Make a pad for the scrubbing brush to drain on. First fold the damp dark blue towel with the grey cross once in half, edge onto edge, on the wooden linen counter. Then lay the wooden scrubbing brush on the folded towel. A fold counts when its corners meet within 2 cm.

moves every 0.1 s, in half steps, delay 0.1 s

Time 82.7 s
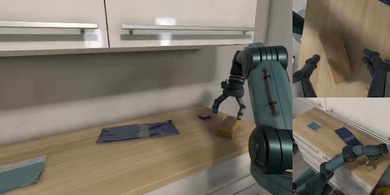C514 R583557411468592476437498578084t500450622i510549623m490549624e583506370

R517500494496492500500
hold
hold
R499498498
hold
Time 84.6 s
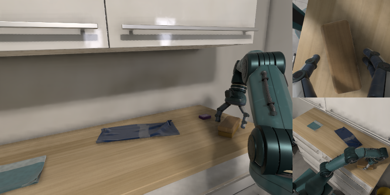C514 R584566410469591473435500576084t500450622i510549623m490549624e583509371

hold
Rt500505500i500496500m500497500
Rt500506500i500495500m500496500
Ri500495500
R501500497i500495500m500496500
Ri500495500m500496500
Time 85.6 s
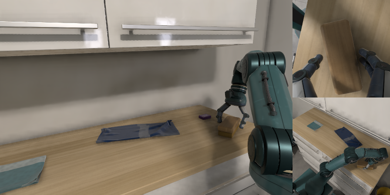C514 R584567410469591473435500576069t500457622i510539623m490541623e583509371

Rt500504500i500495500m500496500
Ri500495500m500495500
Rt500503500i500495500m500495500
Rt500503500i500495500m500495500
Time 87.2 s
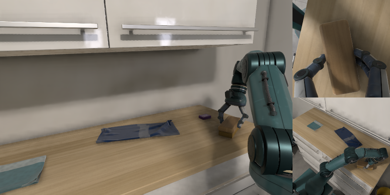C514 R583567410469591473435500576051t500465622i510529623m490532623e583509371

R487478495
R472470494500502500500
R455468491500506500500
R434476484500512500500
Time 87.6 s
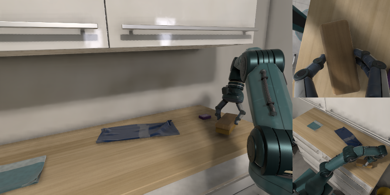C514 R577561409469591474436500577051t500465622i510529623m490532623e579506368

R413490478500518500500
R398496475502522499500
R393498473501526497500
R390498472500526500500
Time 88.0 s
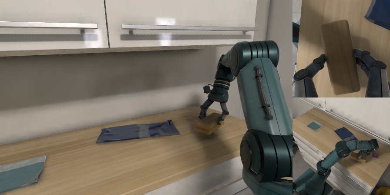C514 R556560404466592480449500586051t500465622i510529623m490532623e567500359

R391498474500526500500
R391496478502526499500
R389496484502526499500
R393498495500524500500
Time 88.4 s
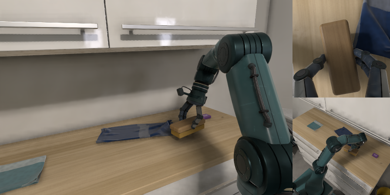C514 R532560399464592487467500594051t500465622i510529623m490532623e555497350

R399498508501522502500
R403498521501520502500
R406496531499518503500
R411498537499518503500e456538533
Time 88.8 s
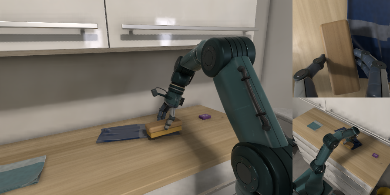C514 R509560403462592492482501598051t500465622i510529623m490532623e545501352

R414498543502518504500
R417498544502518504500
R426498544501516502500
R443500533501512502500
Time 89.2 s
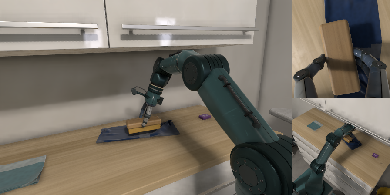C514 R491560412460592497494501600051t500465622i510529623m490532623e537511361

R461504524502510504500
R476512514
R484520508
R491522504
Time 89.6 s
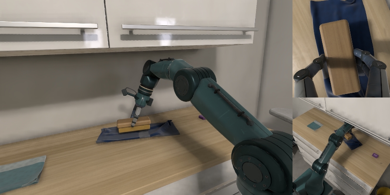C514 R483563416459591499499500600051t500465622i510529623m490532623e533517365

R495518503
R500510500
hold
hold
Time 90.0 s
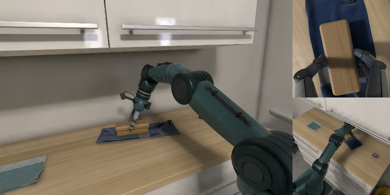C514 R482566416459591499499500600051t500465622i510529623m490532623e533519366

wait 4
R506498499
hold
hold
hold
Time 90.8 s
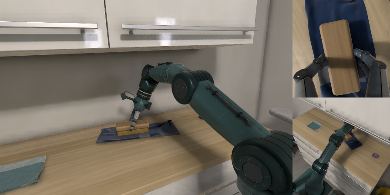C514 R483566417459591499499500600052t500465622i510529623m490532623e533518366

Rt500512498i500491498m500491499
Rt500501500i500499500m500499500
Rt500498500i500501500m500502500
Rt500497500i500503500m500503500
Rt500497500i500504500m500504500
Rt500493500i500511500m500508500
Rt500493500i500513500m500509500
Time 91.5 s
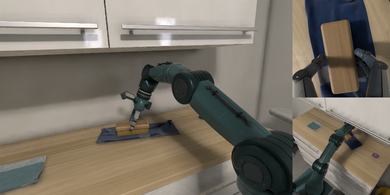C514 R483566417459591500499500600059t500461622i510533623m490535623e533518366

Ri500510500
hold
Rm500502500
hold
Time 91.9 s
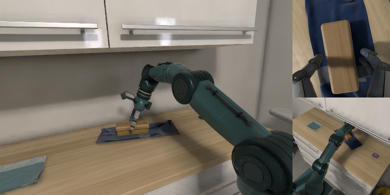C514 R483566417459591499499500600075t500455622i510544623m490544623e533519366

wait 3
R505488497t500495500i500506500m500506500
R508474494
R517462485505502502500
R526456476510502506500t500498500
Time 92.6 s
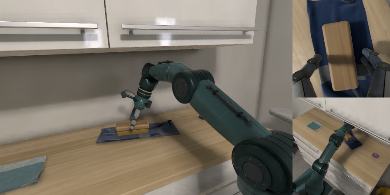C514 R484562416459591500499499600083t500451622i510549623m490548623e534515363

R535468458513502509500
R544486445517504512500
R551496432516504510500
R560498423513502507500e525452398
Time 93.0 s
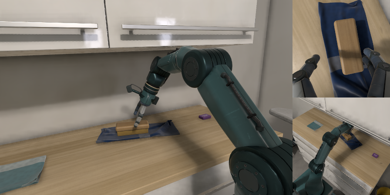C514 R491557407452587511502488599085t500450622i510550623m490549623e540499344

R562498422509502504500
R558498429
R549498442500500500500
R536498460
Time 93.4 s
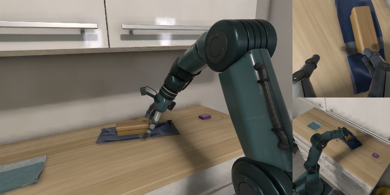C514 R503556392449584518504482598085t500450622i510550623m490549623e545492326

R520498477
R509500491499500498500
hold
hold
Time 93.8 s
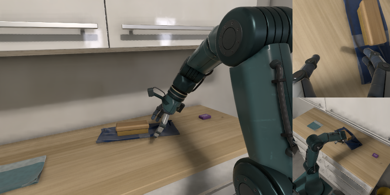C514 R507556388449584518504482598085t500450622i510550623m490549623e546491323

hold
hold
hold
hold
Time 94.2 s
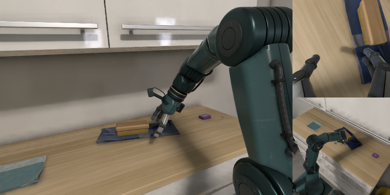C514 R507556388450585517504482598085t500450622i510550623m490549623e546491324

hold
hold
hold
hold
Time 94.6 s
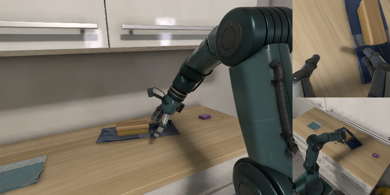C514 R507556388450585517504482598085t500450622i510550623m490549623e546491324

done
